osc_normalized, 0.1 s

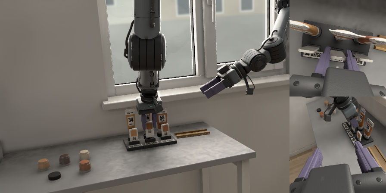R 172 -73 987, 52 70 -49, 80 -60 -1, 75. L 375 57 849, 31 -14 -94, -40 -92 0, 33. Base. Camera -583 739 1211, 80 -56 -20, -59 -81 -8

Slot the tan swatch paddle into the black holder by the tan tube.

[0.000, 0.000, 0.000, 0.000, 0.000, 0.000, -0.59, -0.002, 0.004, -0.012, 0.000, 0.000, 0.000, 0.51, 0.000, 0.000, 0.000]
